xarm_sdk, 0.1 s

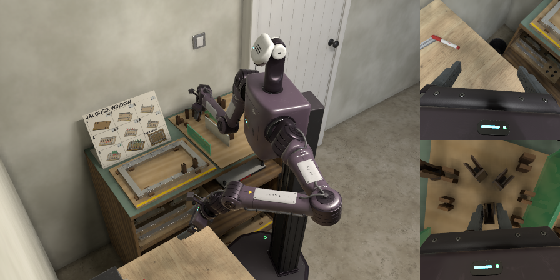R 213 -698 39, 17 -19 -97, -76 -65 0, 25. L 473 273 266, 56 -32 -77, -50 -87 0, 110. Base. Camera 599 1207 1425, -18 -76 -63, -97 25 -2
right.set_servo_cartesian([213.1, -697.5, 39.5, 179.9, -14.8, -49.2])
right.set_gripper_position(191)
left.set_servo_cartesian([473.3, 273.1, 265.6, 179.9, -40.0, -30.0])
left.set_gripper_position(850)
base.move(0.0, 0.0, 0.0)

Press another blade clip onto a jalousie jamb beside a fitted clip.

right.set_servo_cartesian([213.2, -697.7, 39.7, 179.9, -14.8, -49.3])
right.set_gripper_position(2)
left.set_servo_cartesian([473.3, 272.9, 265.6, 179.9, -40.0, -29.9])
base.move(-0.1, 0.1, 0.0)
